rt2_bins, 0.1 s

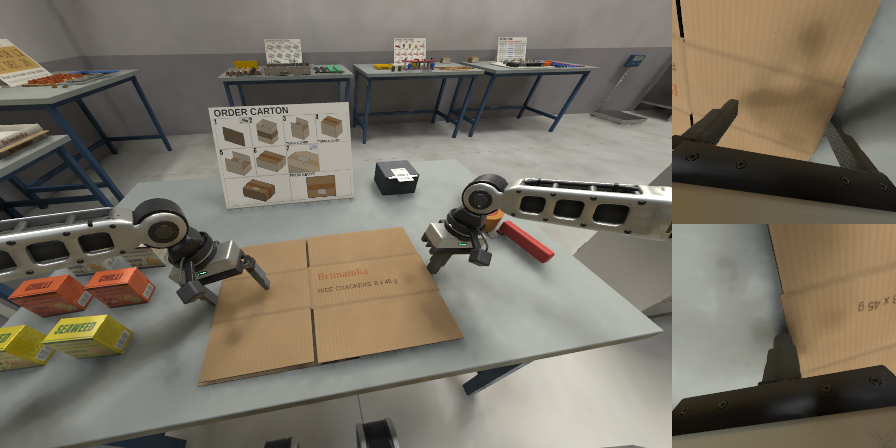R 412 -283 20, -1 17 -99, -2 99 17, 0. L 406 157 29, 0 -26 -96, -2 96 -26, 110. Base. Head -8 42. Camera 123 -12 452, 74 -10 -67, -14 -99 0

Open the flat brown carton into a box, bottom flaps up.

0 128 130 134 128 128 128 255 128 128 129 125 128 128 0 128 128 128 128 128
